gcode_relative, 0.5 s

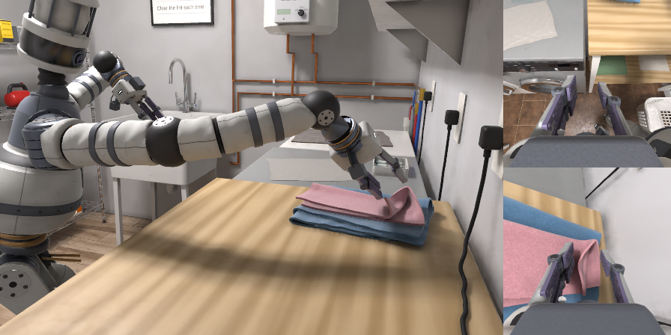R 624 -565 86, 75 -2 -66, 49 -66 57, 46. L 296 15 143, 47 -49 -73, -72 -70 0, 37. Camera 34 -1125 322, 43 86 -26, 89 -45 1

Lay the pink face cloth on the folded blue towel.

T1 G91 G1 X-70.2 Y4.9 Z61.6 A-2.0 B-1.4 C-0.2 S65.6
